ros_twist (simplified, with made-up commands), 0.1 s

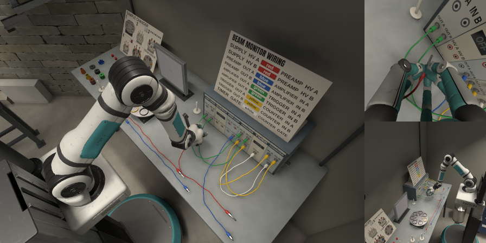R 593 -16 102, 62 22 -75, 14 -98 -17, 9, tips 0 -12 144, 8 -4 142, 5 8 142, -4 15 145, -11 -8 144. Base. Camera 186 -435 1064, 34 46 -82, 74 -67 -7

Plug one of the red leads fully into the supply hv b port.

twist: {linear: {x: 0.120, y: -0.100, z: -0.023}, angular: {x: 0.08, y: -0.04, z: -0.69}}
gripper: {position: 0.000}
thumb: {thumb_x: 0.000, thumb_y: 0.000, thumb_z: 0.000}
index: {index_x: 0.000, index_y: 0.000, index_z: 0.000}
middle: {middle_x: 0.000, middle_y: 0.000, middle_z: 0.000}
ring: {ring_x: 0.000, ring_y: 0.000, ring_z: 0.000}
little: {little_x: 0.002, little_y: 0.001, little_z: 0.009}
cmd_vel: {linear: {x: 0.000, y: 0.000}, angular: {z: 0.00}}
